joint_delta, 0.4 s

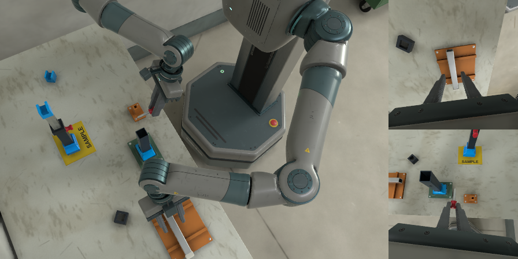R joints 87 14 -89 122 -112 98 -57, 519 14 888, 35 -1 -94, -28 -96 -9, 17. L joints 82 37 -86 86 68 -101 -52, 694 325 835, 6 34 -94, -98 18 0, 48. Torso joints 628. Base. Camera 792 446 1914, -29 -27 -92, -76 65 6

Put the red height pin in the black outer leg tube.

R562440413518462510525483 L499500500499499502500500 T501
